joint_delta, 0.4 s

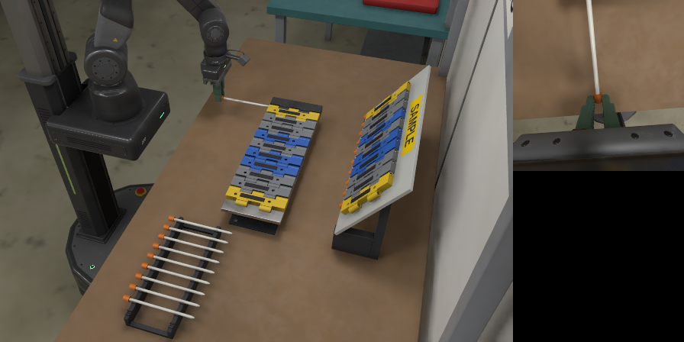R joints -27 24 119 0 37 28, 363 83 74, 0 0 -100, 0 -100 0, 12. Torso joints 480. Base. Camera 862 -1085 1009, -22 67 -70, 95 30 -1

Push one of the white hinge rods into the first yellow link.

R547557401500541454489 B500500500
